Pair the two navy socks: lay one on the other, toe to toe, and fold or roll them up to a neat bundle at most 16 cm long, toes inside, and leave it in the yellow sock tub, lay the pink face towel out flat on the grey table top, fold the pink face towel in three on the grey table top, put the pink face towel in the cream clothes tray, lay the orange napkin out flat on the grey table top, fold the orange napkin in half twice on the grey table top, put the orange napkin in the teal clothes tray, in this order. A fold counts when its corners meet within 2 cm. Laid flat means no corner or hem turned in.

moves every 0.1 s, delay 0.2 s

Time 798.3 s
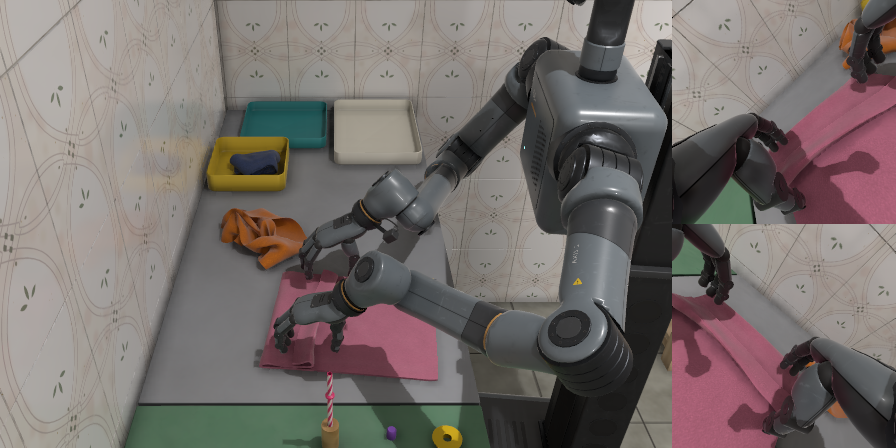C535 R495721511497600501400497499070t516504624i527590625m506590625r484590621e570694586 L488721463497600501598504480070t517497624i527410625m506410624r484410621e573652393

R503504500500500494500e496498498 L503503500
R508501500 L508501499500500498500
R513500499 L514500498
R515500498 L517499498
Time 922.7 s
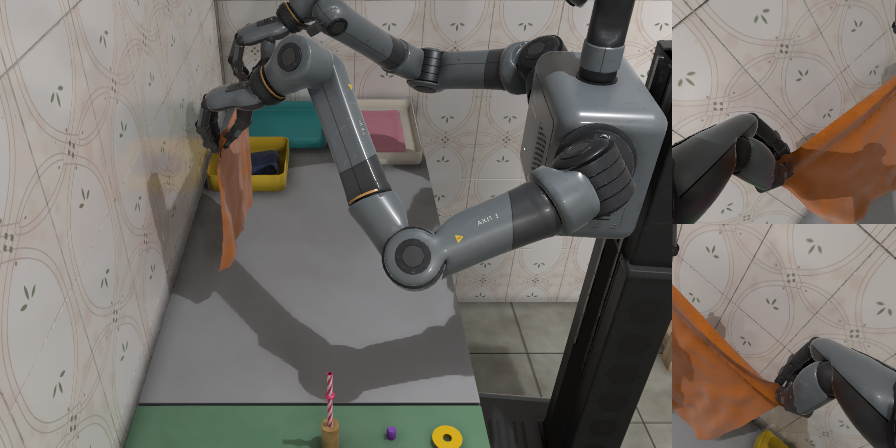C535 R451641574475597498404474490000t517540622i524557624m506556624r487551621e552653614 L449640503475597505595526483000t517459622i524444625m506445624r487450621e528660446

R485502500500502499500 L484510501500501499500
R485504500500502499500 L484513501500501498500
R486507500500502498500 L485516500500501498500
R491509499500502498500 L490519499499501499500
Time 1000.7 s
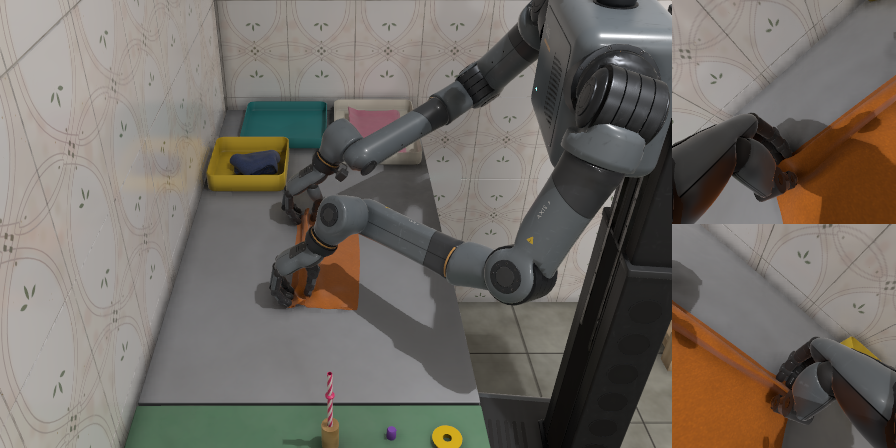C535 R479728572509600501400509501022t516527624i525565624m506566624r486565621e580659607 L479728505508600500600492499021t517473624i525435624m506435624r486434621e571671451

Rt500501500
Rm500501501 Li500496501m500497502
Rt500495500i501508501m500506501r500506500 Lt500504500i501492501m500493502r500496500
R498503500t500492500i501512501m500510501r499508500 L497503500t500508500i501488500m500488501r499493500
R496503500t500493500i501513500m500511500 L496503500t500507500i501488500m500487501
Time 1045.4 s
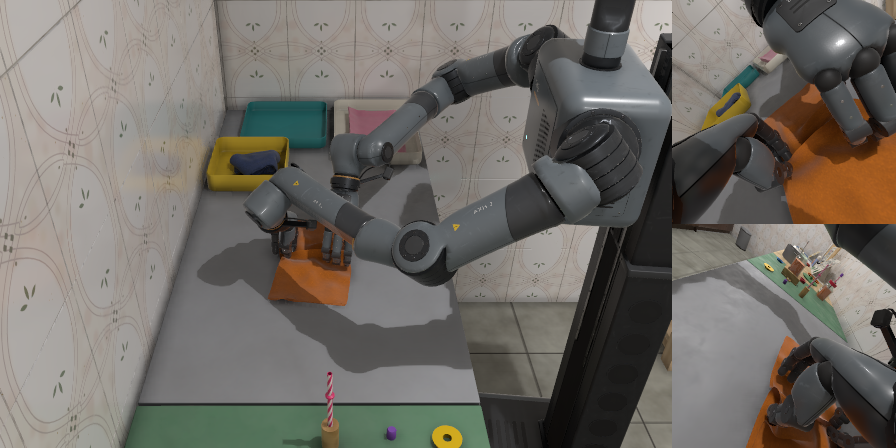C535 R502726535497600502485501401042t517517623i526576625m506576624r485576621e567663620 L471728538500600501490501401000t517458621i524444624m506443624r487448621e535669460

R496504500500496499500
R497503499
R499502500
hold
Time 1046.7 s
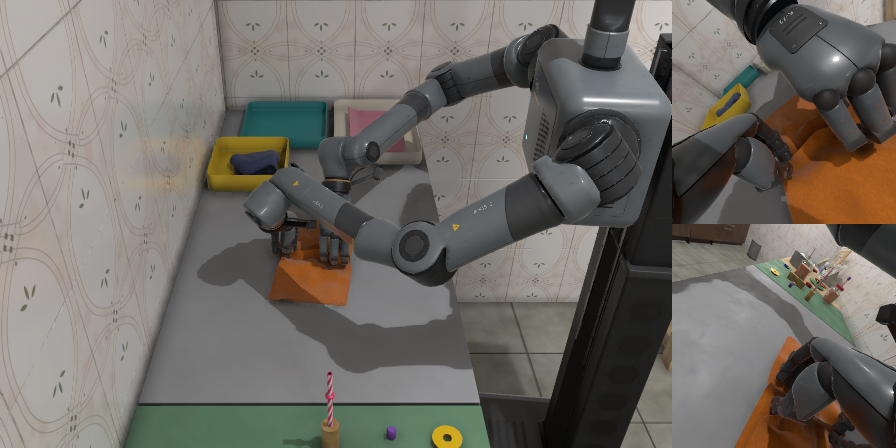C535 R501727534499600501490501401020t517529623i525565624m506566624r486564621e565663618 L471728538500600501490501401000t517458621i524444624m506443624r487448621e535669460

Rt500500501i500500501m500500501r500497500
R500500500t501515496i499492498m500496499r500495500
Rt500499500i500501500m500499500r500501500
hold
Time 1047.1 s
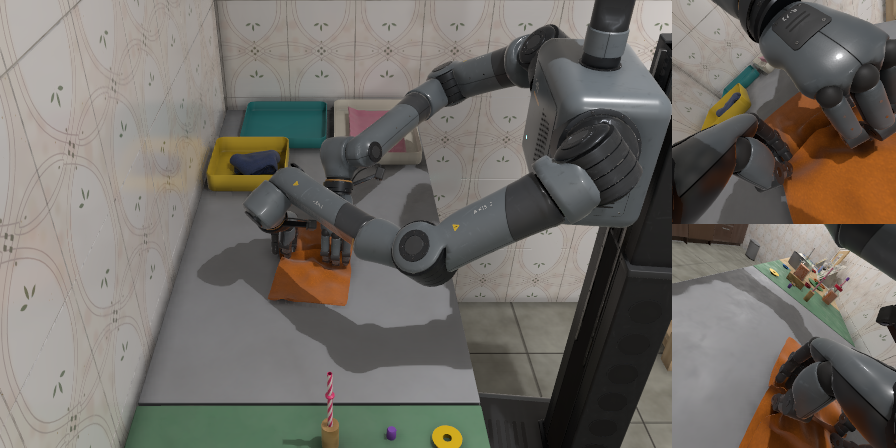C535 R502727534499600501490500401005t517538621i525559623m506562624r486560621e566664618 L471728538500600501490501401000t517458621i524444624m506443624r487448621e535669460

hold
R500501500m500501500r500501500
R500502500500499499500
R500503500
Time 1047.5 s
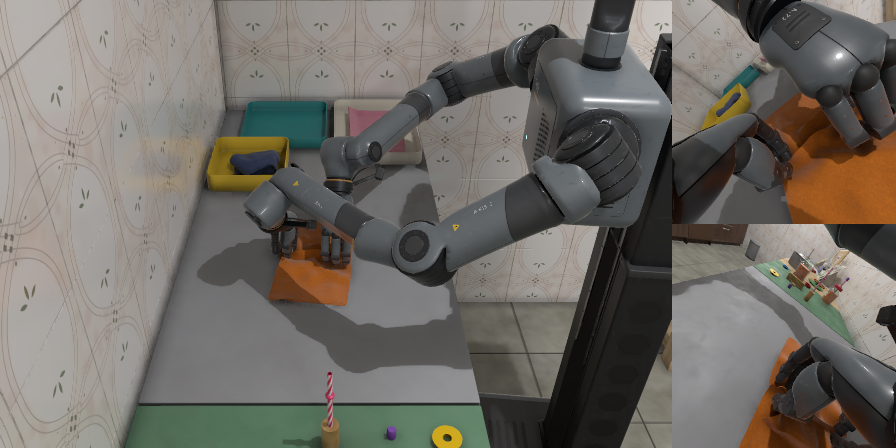C535 R502727534499600501490500401016t517531623i525563624m506562624r486564621e566664618 L471728538500600501490501401000t517458621i524444624m506443624r487448621e535669460

hold
R500501500
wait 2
R500501500
hold
R500502500
Ri500499500
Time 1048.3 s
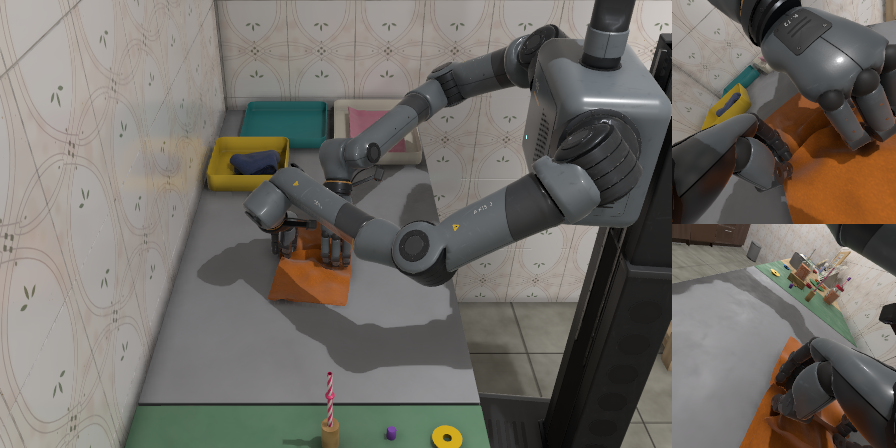C535 R502728534500600500490500400016t517530623i525563624m506563624r486563621e566664618 L471728538500600501490501401000t517458621i524444624m506443624r487448621e535669460

hold
R500502500501500500500t500501500
hold
Rt500501501i500500501
hold
Rt500503500i500498500m500497500r500496500
R500502501t500506500i499494500m500496501r501494500
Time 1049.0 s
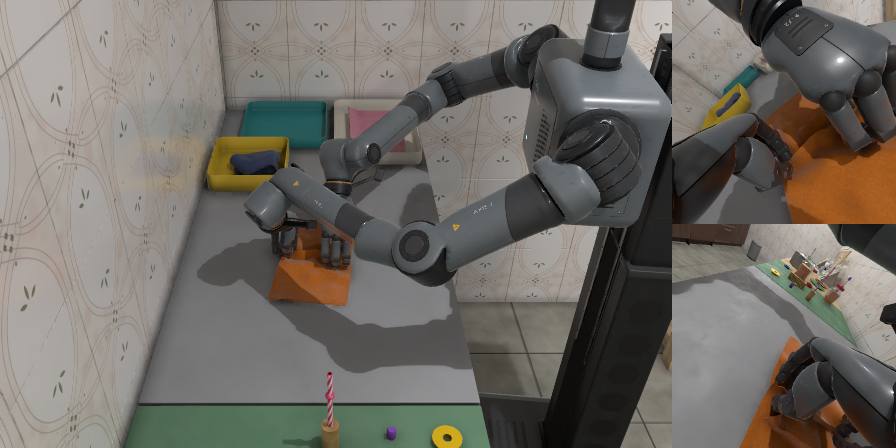C535 R502728534500600501490501400016t517530624i525562625m506563624r486563621e565664617 L471728538500600501490501400000t517458621i524444624m506443624r487448621e535669460

Rt500507500
Ri499494500m500495500r501494500
Rt500506499i499493499m500494499r501494500
R500502501t500507499i499492499m500494499r501494500
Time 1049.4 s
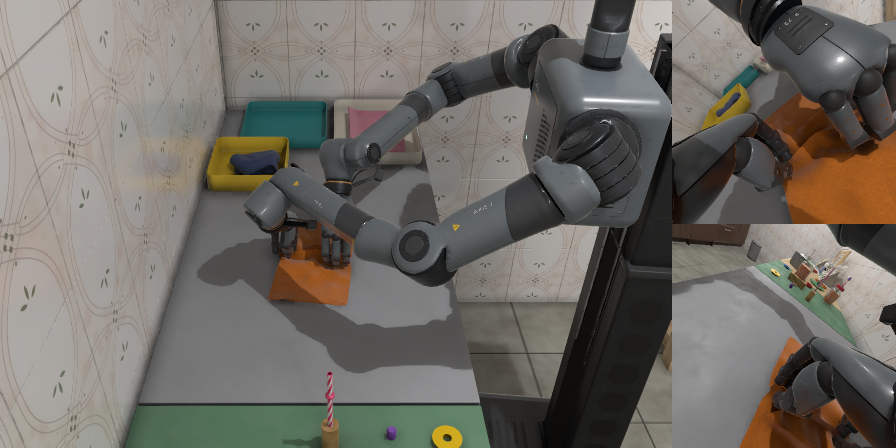C535 R502728534500600501490501400005t517536624i524558625m506558625r487557621e565664617 L472728538500600501490501400000t517458621i524444624m506443624r487448621e535669460

Ri499492499m500495500r501494499
Ri500496499m500495500r501494499
Rt501502499i500499499m500495500
Rt501505499i500496499m500499500
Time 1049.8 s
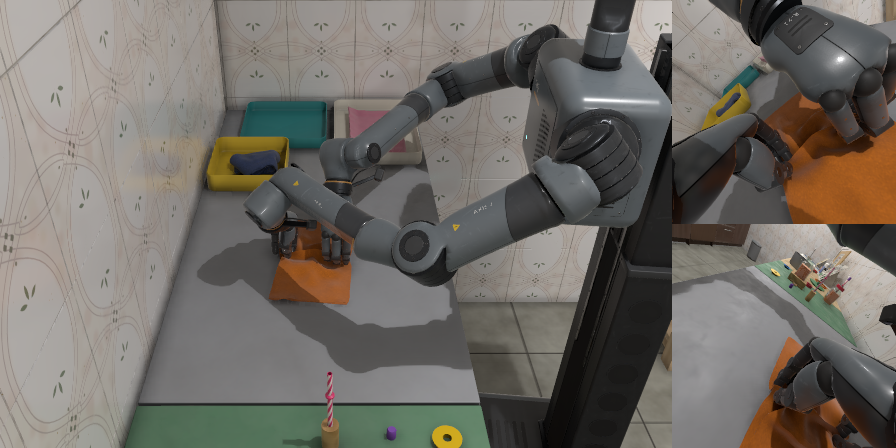C535 R502728534500600501490501400000t516537625i524553626m506553625r487550621e565664618 L472728538500600501490501401000t517458621i524444624m506443624r487448621e535669460

Rt503518494i499490496m500496497
Rt504530489i499484494m500493496
Rt505535484i498480491m500491495
hold
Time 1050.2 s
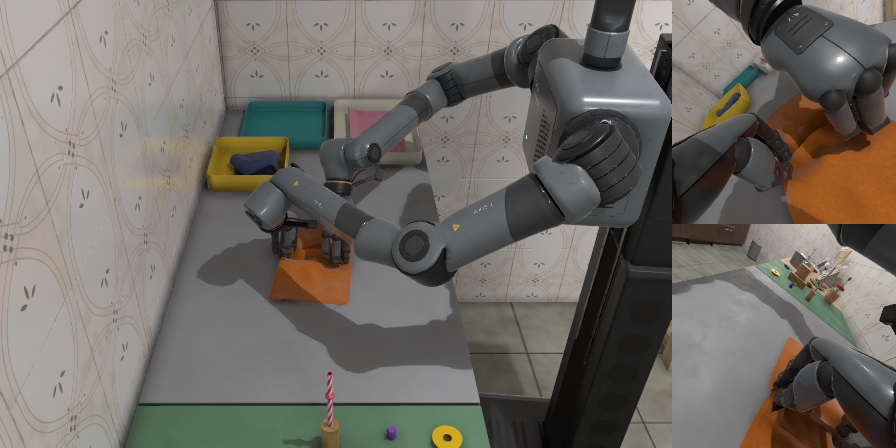C535 R502728534500600501490501400000t516538624i524552625m506552625r487547621e565664618 L471728538500600501490501401000t517458621i524444624m506443624r487448621e535669460

hold
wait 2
R500499500 L500498500
R500496500 L500495500
R499493500 L500491500
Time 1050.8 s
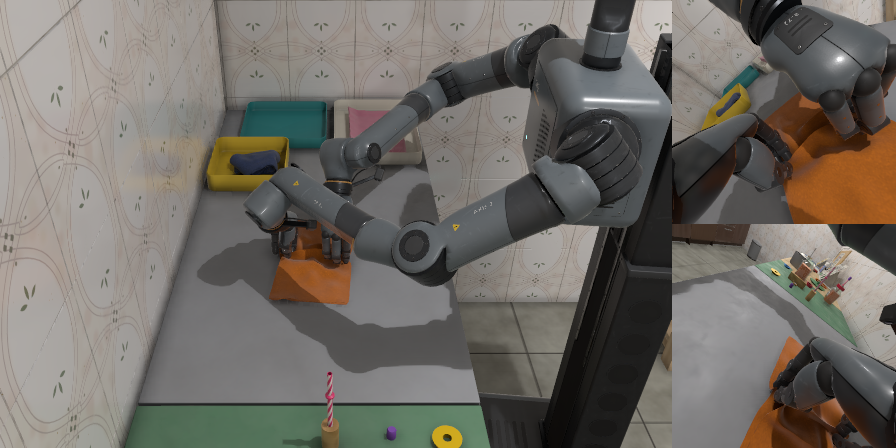C535 R502728534500600501490501400000t516539624i524551625m506552625r487547621e565664618 L472728538500600501490501401000t517458621i524444624m506443624r487448621e535669460

R499490500 L500488500
R500488500 L500488500
R500488500 L500488500
R499488500 L500488500
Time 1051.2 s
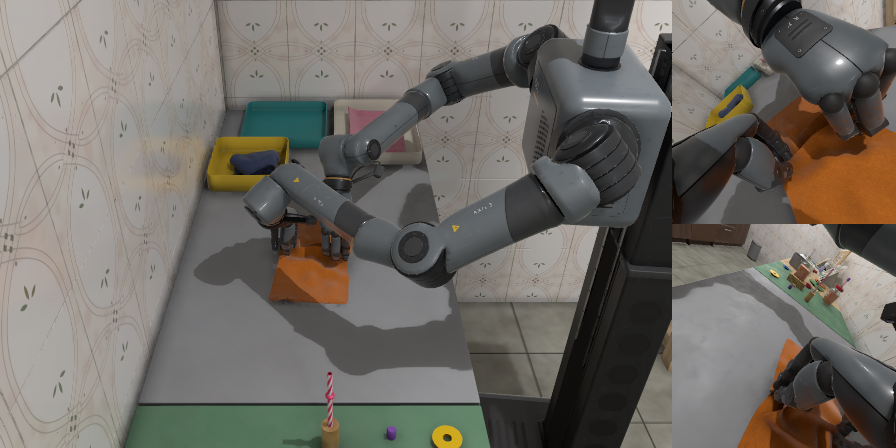C535 R502725534500600501490501400000t515539624i524551625m506552625r487547621e565662618 L471724538500600501490501400000t517458621i524444624m506443624r487448621e534668458

R499488499 L500488500499500500500
R500489499 L500489500
R500489500 L501489501
R500490500 L501490501
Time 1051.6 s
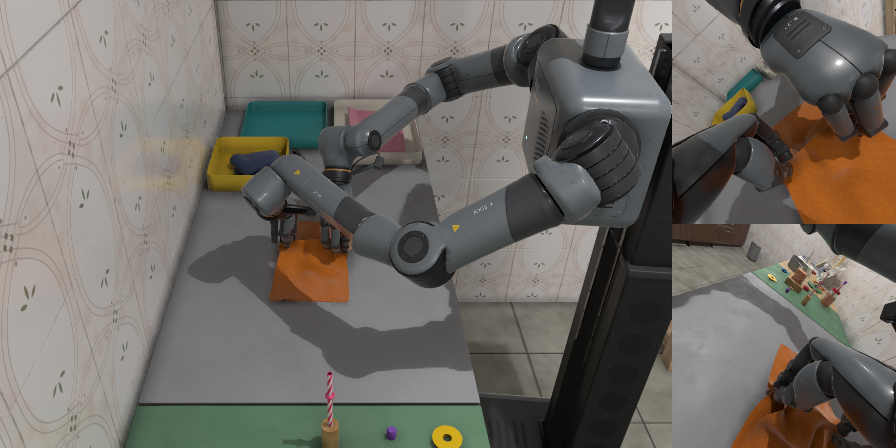C535 R502719534500600501490501400000t515539624i524551625m506552625r487547621e565660619 L471719537500600500490500400000t517458621i524444624m506443624r487448621e534667457

R501493500 L500492500
R501497500499500500500
R500499500
hold
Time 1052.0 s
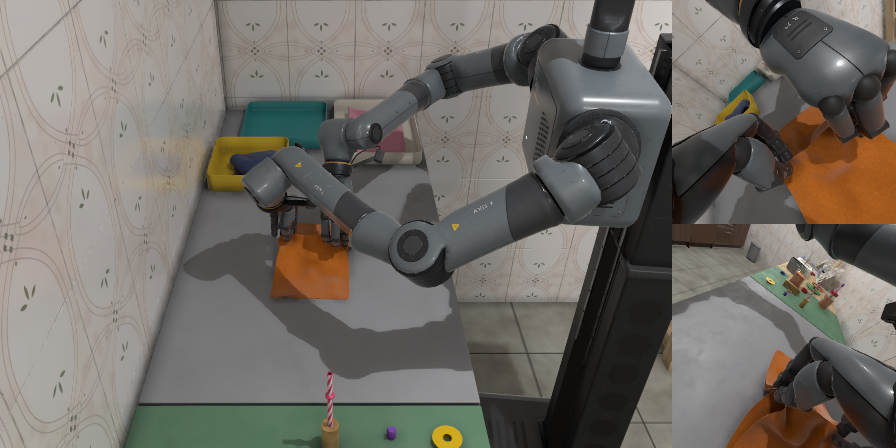C535 R502716534500600501490501400000t515539624i524551625m506552625r487547621e565659620 L472715538500600500490500401000t517458621i524444624m506443624r487448621e533666457

hold
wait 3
L501499501
hold
hold
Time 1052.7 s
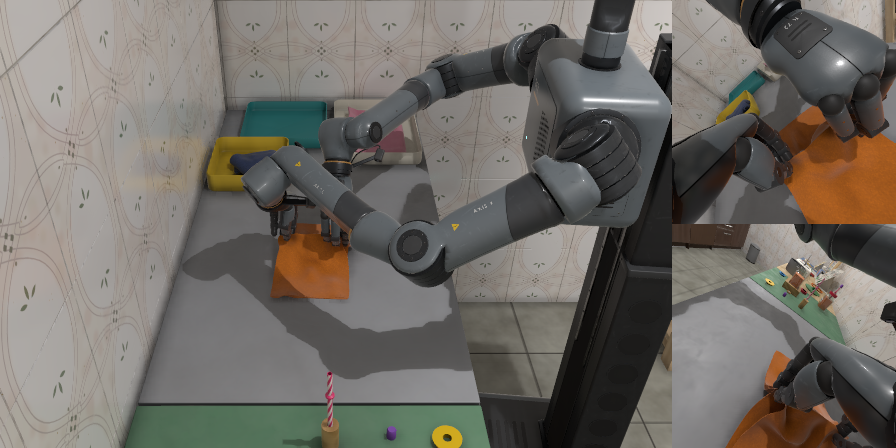C535 R502716534500600500490500400000t515539624i524551625m506552625r487547621e565659620 L472715538500600500490500401000t517458621i524444624m506443624r487448621e533666457

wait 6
R500495500 L500495500
R500489501 L500489500
R500482501 L500483500500499500500
R501478502501501501500 L501480500
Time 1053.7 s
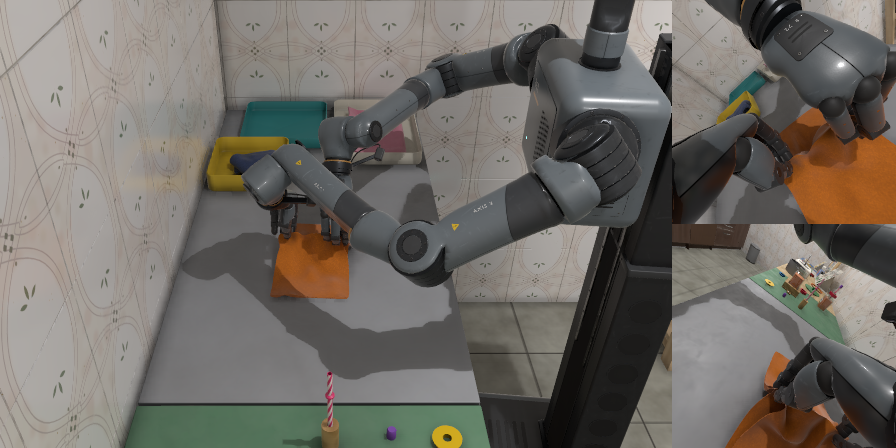C535 R502714534500600500490500400000t515539624i524551625m506552625r487547621e565659620 L472713538500600500490500400000t517458621i524444624m506443624r487448621e533666457

R501477502 L501478501
R501476502500500500500 L501477501
R500476503 L501476502
R500477502 L501476503
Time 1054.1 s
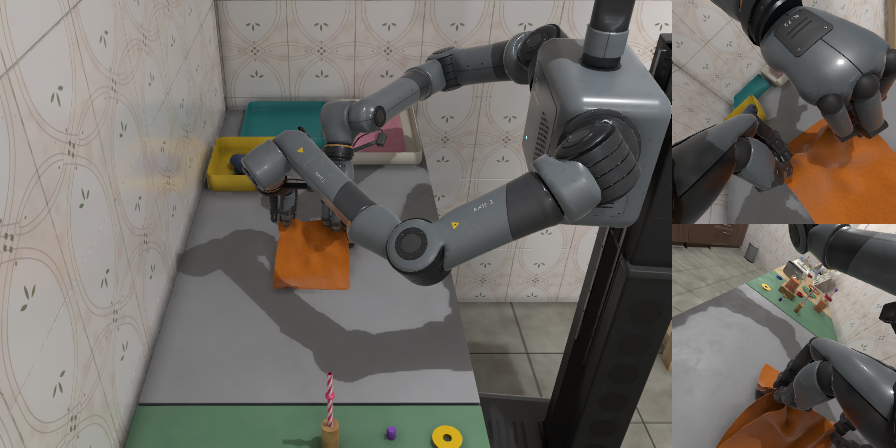C535 R502704535499600501490501401000t515539624i524551625m506552625r487547621e564655622 L472704538500600500491500400000t517458621i524444624m506443624r487448621e532664455

R501477503 L501477503500500499500
R501476504 L501477504
R501476505 L500477506
R501478506 L500479507
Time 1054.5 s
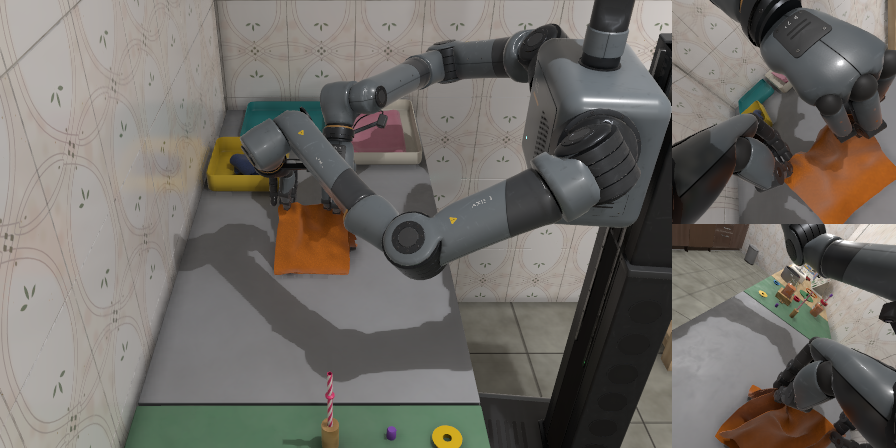C535 R502694536499600501490501401000t515539624i524551625m506552625r487547621e564651624 L472694540501600500491500400000t517458621i524444624m506443624r487448621e530660456

R501482506 L500483506
R500488504 L500487504
R500494502 L500492502
R500498501
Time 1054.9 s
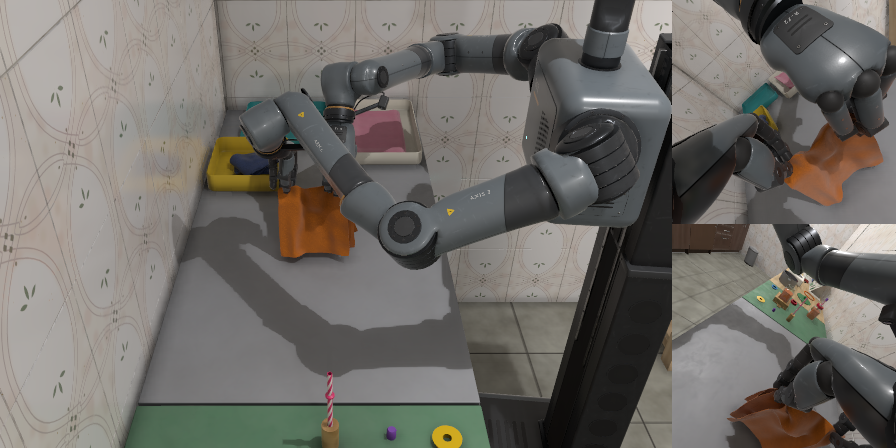C535 R502686538499600501490501401000t515539624i524551625m506552625r487547621e564647626 L472686542501600500491500400000t517458621i524444624m506443624r487448621e528657457

hold
hold
hold
hold
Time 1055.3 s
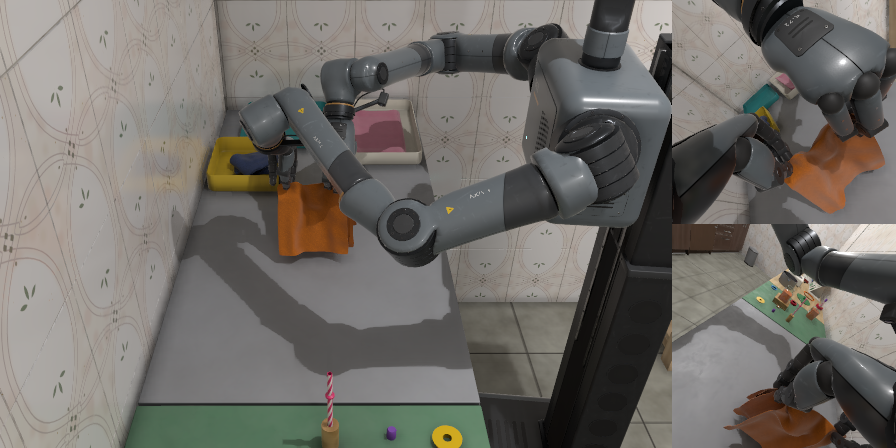C535 R502685539499600501490501401000t515539624i524551625m506552625r487547621e565647626 L472685542501600500491500400000t517458621i524444624m506443624r487448621e528657458

hold
hold
hold
hold
